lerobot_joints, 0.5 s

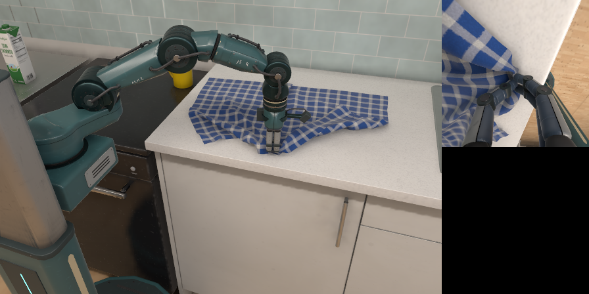R joints 22 49 57 56 0 68 96, 334 -467 81, 0 0 -100, -97 -22 0, 0, tips 0 -4 122, 10 4 124, -10 4 122. Torso joints 694. Camera -503 -665 699, 75 31 -58, 36 -93 -4
{"j1.pos": 22.0, "j2.pos": 49.0, "j3.pos": 56.6, "j4.pos": 55.5, "j5.pos": 0.1, "j6.pos": 67.9, "j7.pos": 96.0, "grip.pos": 0, "thumb_x.pos": 0.0, "thumb_y.pos": -4.2, "thumb_z.pos": 121.9, "index_x.pos": 9.7, "index_y.pos": 3.8, "index_z.pos": 123.7, "middle_x.pos": -9.7, "middle_y.pos": 3.8, "middle_z.pos": 122.1, "t1.pos": 694.0}

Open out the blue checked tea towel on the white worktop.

{"j1.pos": 21.8, "j2.pos": 49.3, "j3.pos": 56.8, "j4.pos": 55.4, "j5.pos": 0.0, "j6.pos": 67.9, "j7.pos": 96.0, "grip.pos": 34, "thumb_x.pos": 0.0, "thumb_y.pos": -29.7, "thumb_z.pos": 122.9, "index_x.pos": 9.7, "index_y.pos": 28.3, "index_z.pos": 123.6, "middle_x.pos": -9.7, "middle_y.pos": 27.7, "middle_z.pos": 123.3, "t1.pos": 693.7}
